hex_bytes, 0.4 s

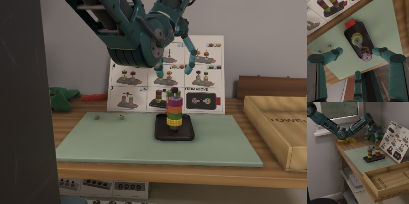R 46 142 807, 0 100 0, 48 0 -88, 84, tips 0 -51 153, 44 25 153, -43 25 153. Camera 331, 0 28 96, 100 0 0

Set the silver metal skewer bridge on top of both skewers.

7177537747FC7F47F20F28006E07FD8FB8917FF7078907FF
